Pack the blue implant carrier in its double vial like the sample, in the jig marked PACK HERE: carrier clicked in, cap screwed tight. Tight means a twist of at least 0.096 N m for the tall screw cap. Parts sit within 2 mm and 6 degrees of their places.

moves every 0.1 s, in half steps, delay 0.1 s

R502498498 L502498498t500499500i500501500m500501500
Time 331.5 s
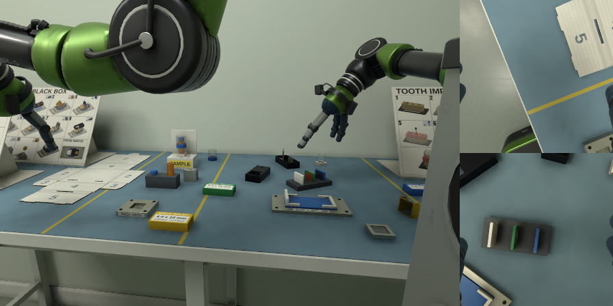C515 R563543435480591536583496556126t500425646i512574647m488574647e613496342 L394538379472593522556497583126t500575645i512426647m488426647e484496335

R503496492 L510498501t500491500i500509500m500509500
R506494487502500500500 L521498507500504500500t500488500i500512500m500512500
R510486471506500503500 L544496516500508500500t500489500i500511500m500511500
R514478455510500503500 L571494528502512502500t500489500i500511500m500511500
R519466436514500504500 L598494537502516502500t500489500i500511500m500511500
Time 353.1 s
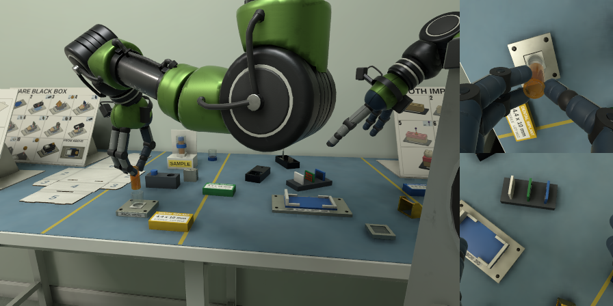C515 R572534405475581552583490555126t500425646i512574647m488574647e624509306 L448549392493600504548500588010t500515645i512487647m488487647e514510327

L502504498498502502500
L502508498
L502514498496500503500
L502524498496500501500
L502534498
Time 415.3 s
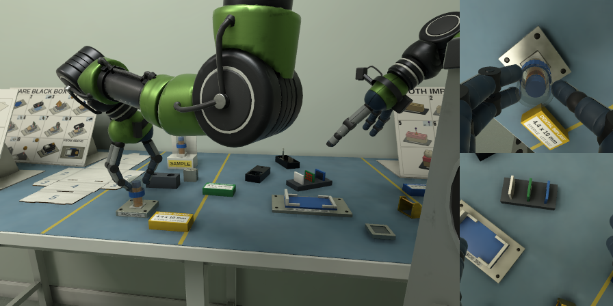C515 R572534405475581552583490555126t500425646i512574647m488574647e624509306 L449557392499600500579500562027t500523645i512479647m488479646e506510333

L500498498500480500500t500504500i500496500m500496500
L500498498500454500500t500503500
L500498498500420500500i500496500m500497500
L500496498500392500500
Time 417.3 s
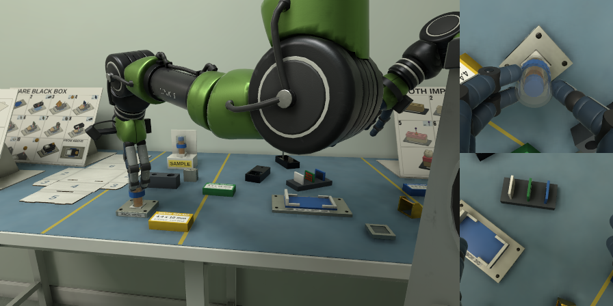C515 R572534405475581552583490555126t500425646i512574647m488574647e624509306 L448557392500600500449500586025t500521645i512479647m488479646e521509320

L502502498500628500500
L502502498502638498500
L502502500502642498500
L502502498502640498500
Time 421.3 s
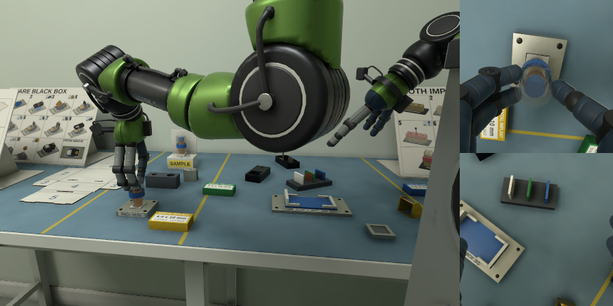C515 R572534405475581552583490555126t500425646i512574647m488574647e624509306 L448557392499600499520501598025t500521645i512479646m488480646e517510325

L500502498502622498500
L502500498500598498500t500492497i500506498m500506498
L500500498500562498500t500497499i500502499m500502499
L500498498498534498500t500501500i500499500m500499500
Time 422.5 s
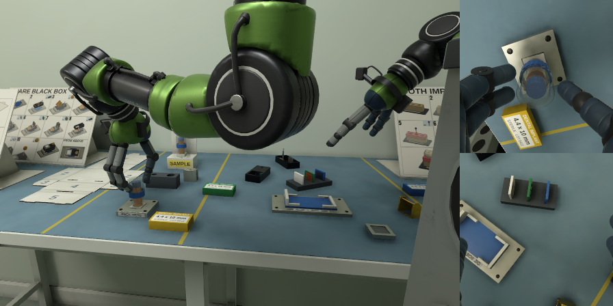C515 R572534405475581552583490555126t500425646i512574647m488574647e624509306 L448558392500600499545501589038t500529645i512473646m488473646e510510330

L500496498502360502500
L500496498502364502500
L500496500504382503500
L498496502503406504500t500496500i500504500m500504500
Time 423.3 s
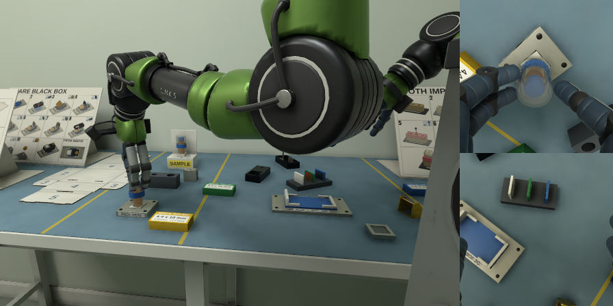C515 R572534405475581552583490555126t500425646i512574647m488574647e624509306 L448557392500600500442500582031t500525645i512477646m488476646e521509320

Lt500496500m500504500
L500500498500504500500t500501500i500501500m500499500
L500502498500524500500t500496499i500503499m500502499
L502504498500550500500t500492497i500506498m500505498
L502504498500584500500t500489496i500508497m500508498
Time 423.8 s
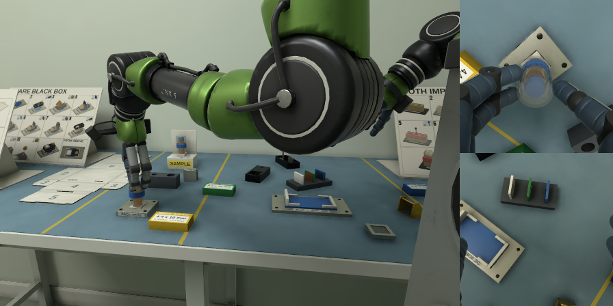C515 R572534405475581552583490555126t500425646i512574647m488574647e624509306 L448557392500600500444500583028t500523645i512479647m488478646e521509320

L502502498500610500500
L502502498500628500500i500508497
L502502500502638498500i500508498
L502500500502642498500t500491498
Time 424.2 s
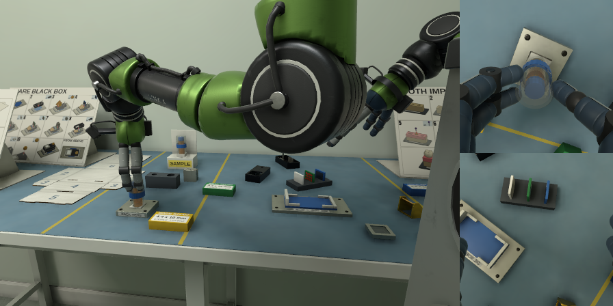C515 R572534405475581552583490555126t500425646i512574647m488574647e624509306 L448558392500600499492501600025t500522644i512480646m488479646e519509323

L500500498502638498500
L500500498502620498500
L502500498501596496500
L502500498501562496500
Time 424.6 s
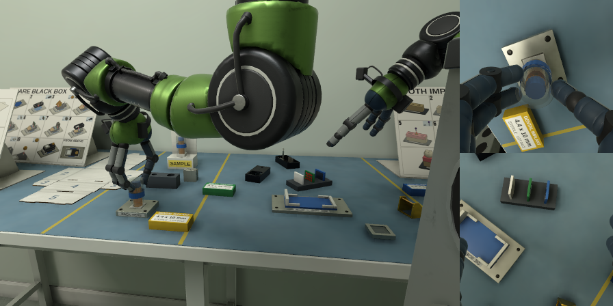C515 R572534405475581552583490555126t500425646i512574647m488574647e624509306 L448558392499600500566501575025t500522645i512480646m488479646e508510331

L502500498498534498500
hold
hold
hold
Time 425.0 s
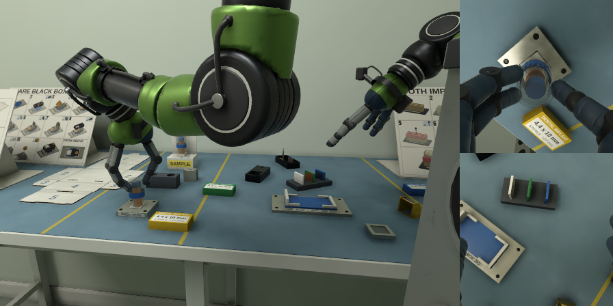C515 R572534405475581552583490555126t500425646i512574647m488574647e624509306 L448558392500600500580500560025t500522645i512480646m488479646e505510333

hold
Lt500495499i500504499m500503499
L501498496t500501500i500501500m500501500
Lt500502500i500498500m500499500
L500498498500496500500t500503500i500497500m500497500
L502498498500476500500t500503500i500496500m500496500
L502498498500450500500t500503500i500496500m500496500
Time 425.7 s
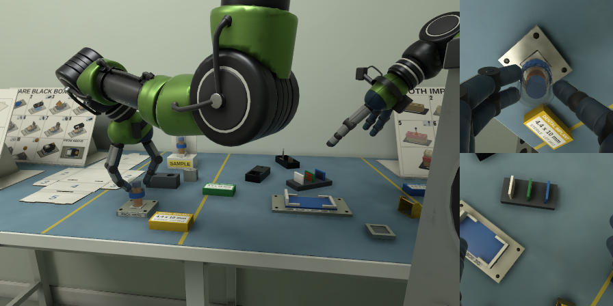C515 R572534405475581552583490555126t500425646i512574647m488574647e624509306 L448558392500600499579500561030t500525645i512477646m488477646e506510333

L500498498500416500500i500496500m500497500
L500496498502390500500t500502500m500498500
L500496498502372502500m500498500
L500496498502364502500
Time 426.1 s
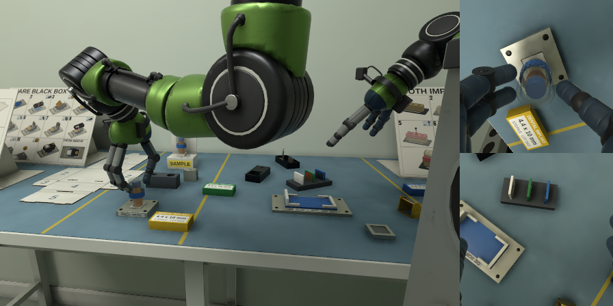C515 R572534405475581552583490555126t500425646i512574647m488574647e624509306 L448558392500600499553501585036t500527645i512474647m488474646e510510330

L500496498502360502500
L500496500502364502500
L500496500504382503500
L498496502503406504500t500497500i500504500m500504500
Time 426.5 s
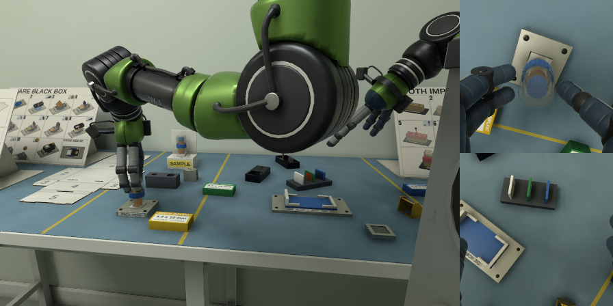C515 R572534405475581552583490555126t500425646i512574647m488574647e624509306 L448557392501600498481502598038t500528645i512473647m488473646e519509323

L498498502504440503500t500496500i500505500
L500500500502468502500t500496500m500504500
Lt500496500i500505500m500504500
Lt500496500i500505500m500504500
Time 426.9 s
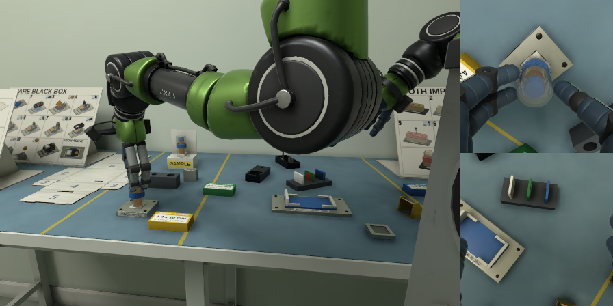C515 R572534405475581552583490555126t500425646i512574647m488574647e624509306 L448557392500600500443500582031t500525645i512477646m488476646e521509320

Lt500496500i500505500m500504500
L500500498500504500500t500499500i500501500m500501500
L502502498500524500500t500495498i500504498m500503499
L502504498500550500500t500491497i500507497m500506498
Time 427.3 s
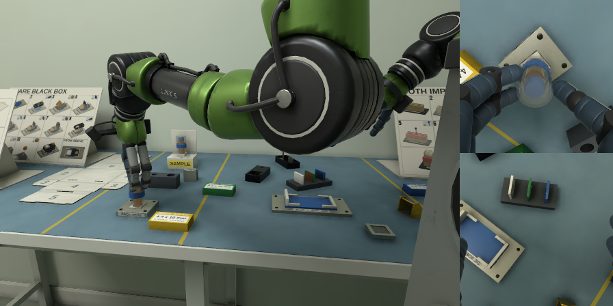C515 R572534405475581552583490555126t500425646i512574647m488574647e624509306 L448557392500600500442500582027t500523646i512479647m488478647e521509320

L502504498500584500500t500490496i500508497m500507498
L502502498500610500500t500490497i500508498m500507498
L502502498500628500500i500508498m500507498
L502502500502638498500
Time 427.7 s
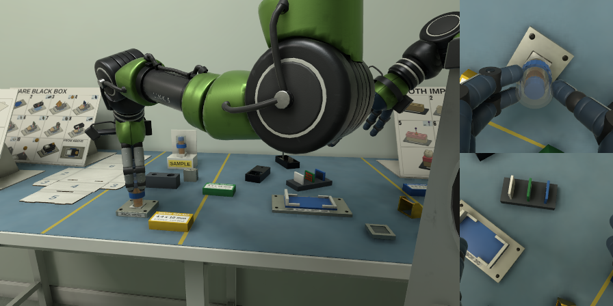C515 R572534405475581552583490555126t500425646i512574647m488574647e624509306 L448558392500600499483501599025t500522644i512480646m488479646e519509323

L500502500502642498500
L500502498502638498500
L502500498502620498500
L502500498501596496500t500493498i500506498m500505498
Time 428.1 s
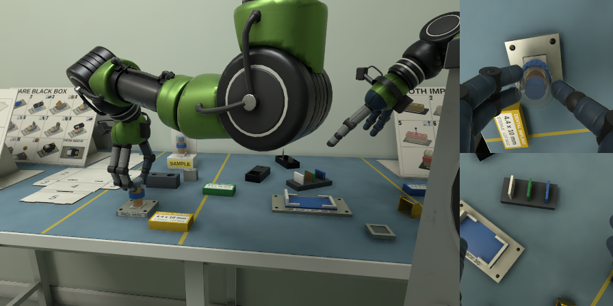C515 R572534405475581552583490555126t500425646i512574647m488574647e624509306 L448558392499600499547501588025t500522645i512480646m488479646e512510329

L502498498501562496500t500498500i500502500m500502500
L502498498498534498500t500501500i500499500m500499500
L503498496t500502500i500498500m500498500
L500498498500500500500t500503500i500497500m500497500
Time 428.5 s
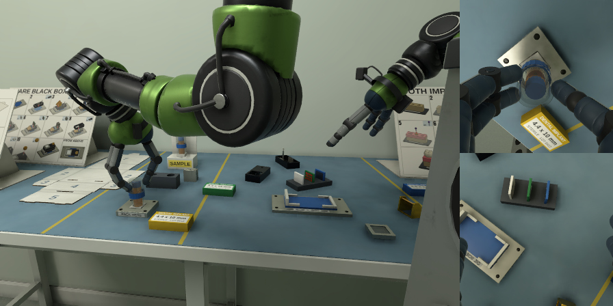C515 R572534405475581552583490555126t500425646i512574647m488574647e624509306 L449558392500600500579500562027t500523645i512479646m488478646e506510333

L500498498500476500500t500503500i500496500m500496500
L500498498500448500500i500497500
L500498498500412500500t500502500i500497500
L500496498500384500500t500502500i500498500m500498500
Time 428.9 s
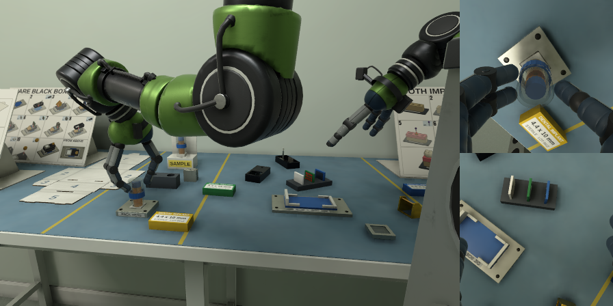C515 R572534405475581552583490555126t500425646i512574647m488574647e624509306 L448558392500600500573500568034t500526645i512475646m488475646e507510332

L500496498500364500500
L502496498502360500500i500499500
L502496498504376503500t500501500
L500496500504400503500t500497500i500504500m500503500
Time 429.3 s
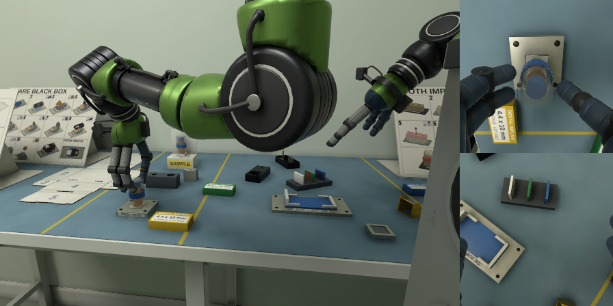C515 R572534405475581552583490555126t500425646i512574647m488574647e624509306 L448558392501600498515502599037t500528645i512473647m488473646e515510326

L500498500504436503500t500496500i500505500m500504500
L498500500502466502500i500505500
Lt500496500i500505500m500504500
Lt500496500i500505500m500504500
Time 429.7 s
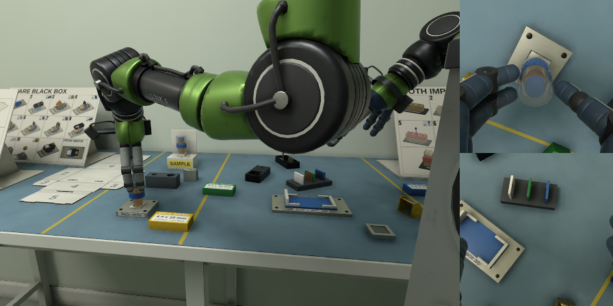C515 R572534405475581552583490555126t500425646i512574647m488574647e624509306 L448557392500600500471500596030t500524645i512478647m488476646e520509322

Li500501500m500504500
L502500498500504500500t500502501m500501501
L502502498500524500500t500497499i500504499m500502500
L502504498500550500500t500492498i500507498m500505499
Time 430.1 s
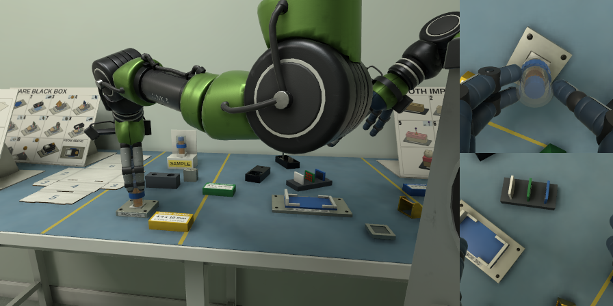C515 R572534405475581552583490555126t500425646i512574647m488574647e624509306 L448557392500600500470500595028t500523646i512478647m488478647e520509322

L500502498500584500500t500492497m500504498
L502502498500610500500t500492497i500507498m500505498
L502500498502610500500t500491497i500508498m500505498
L502500500502594498500t500490497i500509497m500506498
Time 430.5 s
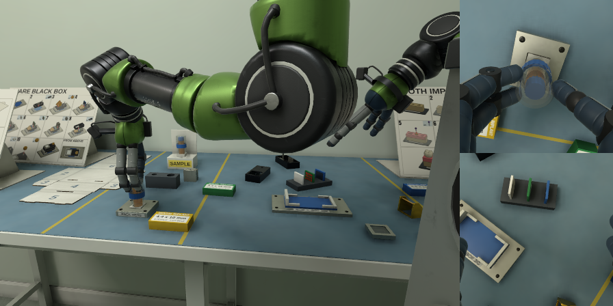C515 R572534405475581552583490555126t500425646i512574647m488574647e624509306 L448558392500600499506501600025t500522645i512479647m488480646e517510325

L500500498502562498500i500510497m500507498
hold
hold
L500498500500506500500m500506499
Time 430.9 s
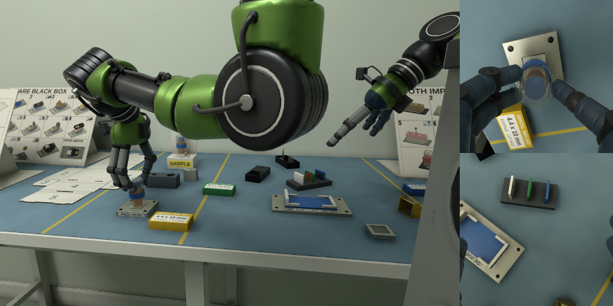C515 R572534405475581552583490555126t500425646i512574647m488574647e624509306 L449558392500600500545500589025t500522645i512479647m488480646e512510328

hold
hold
L500500498500520500500
L500500498500534500500
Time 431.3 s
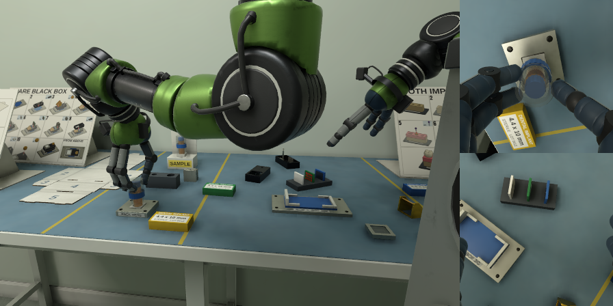C515 R572534405475581552583490555126t500425646i512574647m488574647e624509306 L449558392500600500547500588025t500522645i512479647m488481646e511510329

L500500498500534500500
hold
Lt500490497i500512497m500503499
hold
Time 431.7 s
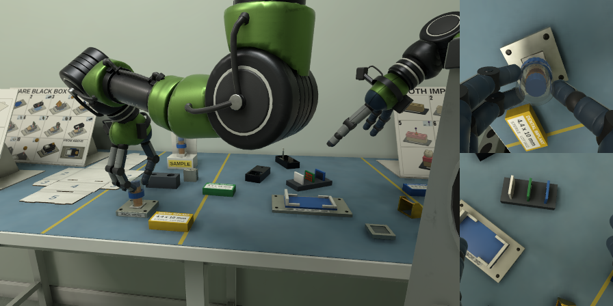C515 R572534405475581552583490555126t500425646i512574647m488574647e624509306 L449558392500600500559500581024t500522645i512478647m488482646e510510330

hold
L500500500t500493498i500510497m500502499
Lt500498499i500504499m500501500
Lt500501500i500499500m500499500
Lt500502500i500498500m500498500
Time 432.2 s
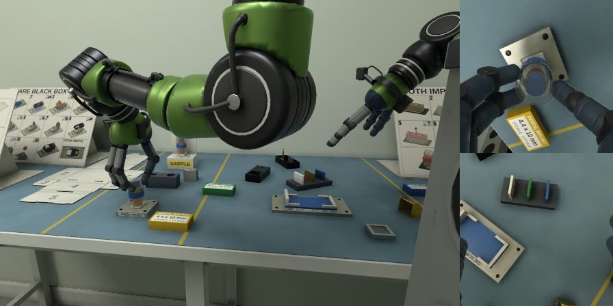C515 R572534405475581552583490555126t500425646i512574647m488574647e624509306 L449558392500600500560500580025t500522645i512477647m488482646e509510330

Lt500503500i500497500m500496500
Lt500505500i500496500m500495500
Lt500510501i500491500m500487501
hold
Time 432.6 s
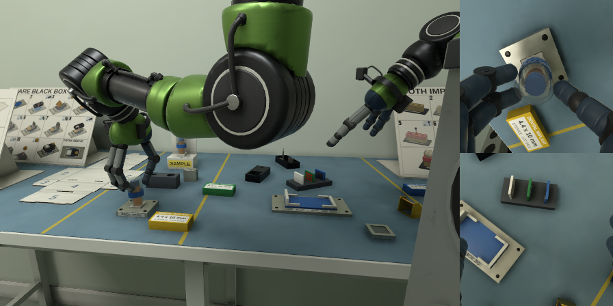C515 R572534405475581552583490555126t500425646i512574647m488574647e624509306 L448558392500600500561500580031t500525645i512474647m488479646e509510330

Li500495499
hold
Lm500498500
L500496498t500501500
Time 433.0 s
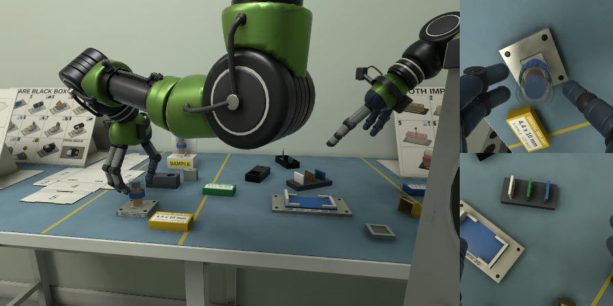C515 R572534405475581552583490555126t500425646i512574647m488574647e624509306 L448558392500600500561500580049t500533646i512467647m488468646e509510330

L500494498t500504500i500497500m500496500
L500488498t500506500i500495500m500494500
L502478498m500495500
L502464498
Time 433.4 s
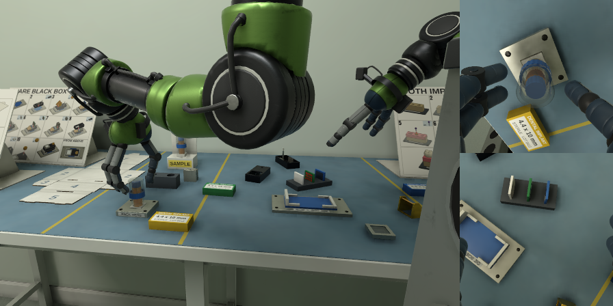C515 R572534405475581552583490555126t500425646i512574647m488574647e624509306 L448558392500600500561500580054t500536646i512465646m488465646e509510330

L503450496t500501500
L505440495505502505500
L507436491509504509500
L514444484516508516500
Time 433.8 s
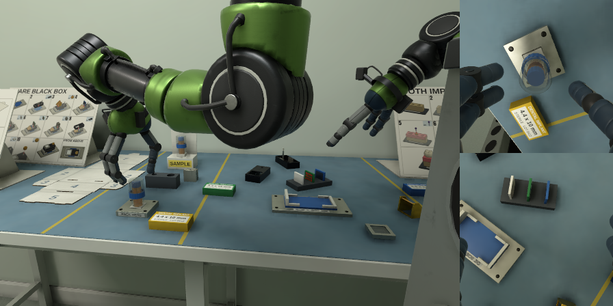C515 R572534405475581552583490555126t500425646i512574647m488574647e624509306 L449551392499600500561500579060t500539646i512462646m488462646e509510331

L519454478521510523500
L524464473526512530500
L526470471530514534500
L526474473530514532500
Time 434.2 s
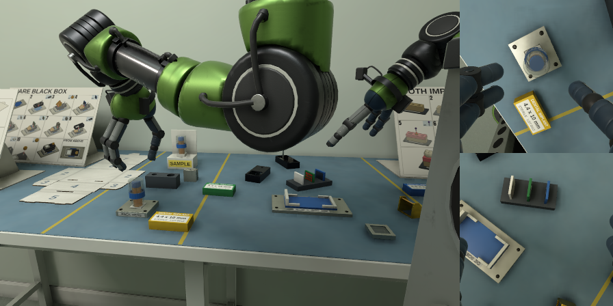C515 R572534405475581552583490555126t500425646i512574647m488574647e624509306 L451543390489599511565499576060t500539646i512462646m488462646e516510326

L524480475526514530500
L519484482521510523500
L512490485514508516500
L507494493509504509500
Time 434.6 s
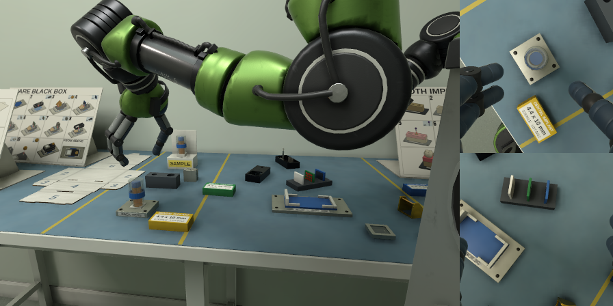C515 R572534405475581552583490555126t500425646i512574647m488574647e624509306 L454540386474593526570500571060t500539646i512462646m488462646e530507319

hold
hold
hold
hold
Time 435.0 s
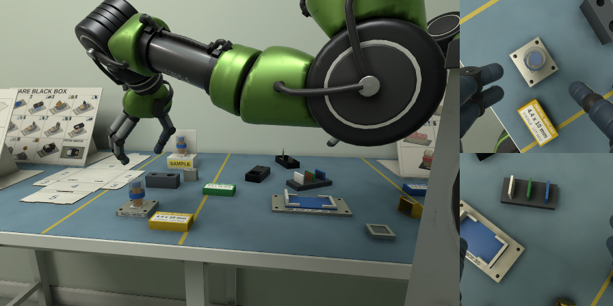C515 R572534405475581552583490555126t500425646i512574647m488574647e624509306 L455539386471591530571500570060t500539646i512462646m488462646e533506318

hold
hold
hold
hold
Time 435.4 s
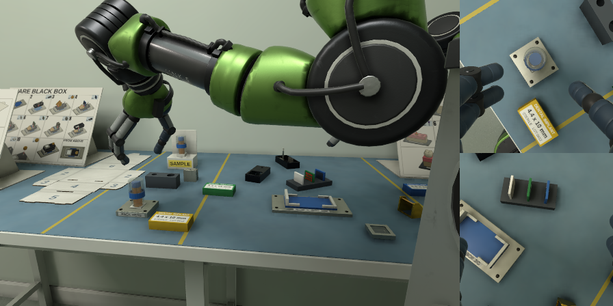C515 R572534405475581552583490555126t500425646i512574647m488574647e624509306 L455539386471591530571500570060t500539646i512462646m488462646e533506318

hold
hold
hold
hold
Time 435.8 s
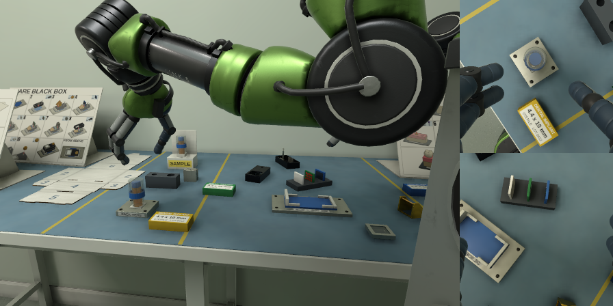C515 R572534405475581552583490555126t500425646i512574647m488574647e624509306 L455539386471591530571500570060t500539646i512462646m488462646e533506318

done
